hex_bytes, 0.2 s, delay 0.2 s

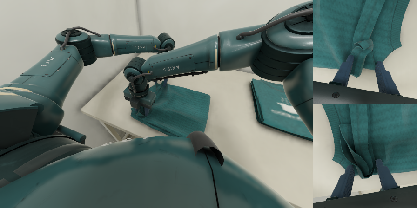R -67 388 266, -5 100 2, 91 5 -40, 42. L 23 388 454, -6 100 3, -91 -7 40, 42. Base. Head 20 52. Camera 434, 0 79 62, 100 0 0

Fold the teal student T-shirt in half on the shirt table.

8008008008008008009D98008008008008008009D8800800800800800
